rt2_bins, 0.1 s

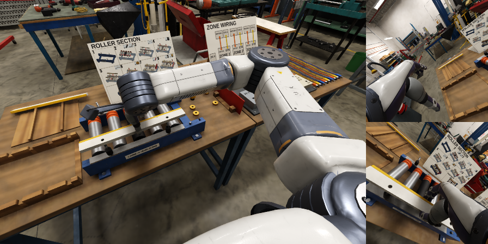R 504 -58 156, 1 1 -100, 100 0 1, 33, tips 15 22 124, 24 69 126, 7 69 125, -10 43 56, -22 42 51. L 441 395 374, 42 0 -91, -91 0 -42, 96, tips 15 12 123, 21 -106 124, 4 -106 125, -13 -107 122, -28 -104 102. Base. Camera 122 -37 543, 61 -31 -72, -45 -89 0

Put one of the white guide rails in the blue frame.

0 128 128 127 128 128 128 208 128 128 128 128 128 128 128 128 128 128 128 128 128 128 128 128 128 128 128 128 128 0 128 128 128 128 128 128 128 128 128 128 128 128 128 128 128 128 128 128
